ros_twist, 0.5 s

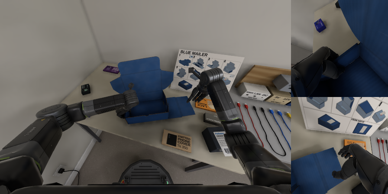R 496 -296 889, -20 37 -91, 62 -67 -41, 62, tips 15 8 124, 21 86 125, 4 85 125, -12 86 122, -27 85 110. L 448 122 820, 17 -25 -95, -8 -97 24, 3, tips 17 -31 124, 24 -51 125, 2 -48 125, -12 -46 122, -28 -49 110. Base. Head 0 49. Camera 81 -1 1409, 64 0 -77, 0 -100 0

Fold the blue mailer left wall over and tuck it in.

right_twist: {linear: {x: -0.002, y: -0.017, z: -0.013}, angular: {x: 0.26, y: -0.01, z: -0.65}}
right_gripper: {position: 0.062}
right_thumb: {thumb_x: 0.000, thumb_y: 0.000, thumb_z: 0.000}
right_index: {index_x: 0.000, index_y: 0.000, index_z: 0.000}
right_middle: {middle_x: 0.000, middle_y: 0.000, middle_z: 0.000}
right_ring: {ring_x: 0.000, ring_y: 0.000, ring_z: 0.000}
right_little: {little_x: 0.000, little_y: 0.000, little_z: 0.000}
left_twist: {linear: {x: 0.000, y: -0.001, z: 0.001}, angular: {x: -0.01, y: 0.01, z: 0.00}}
left_gripper: {position: 0.000}
left_thumb: {thumb_x: -0.002, thumb_y: 0.016, thumb_z: 0.010}
left_index: {index_x: 0.002, index_y: -0.008, index_z: 0.005}
left_middle: {middle_x: 0.001, middle_y: -0.002, middle_z: 0.001}
left_ring: {ring_x: -0.001, ring_y: -0.002, ring_z: 0.000}
left_little: {little_x: 0.000, little_y: 0.000, little_z: 0.000}
cmd_vel: {linear: {x: 0.000, y: 0.000}, angular: {z: 0.000}}
head: {pan: 0.00, tilt: 0.00}
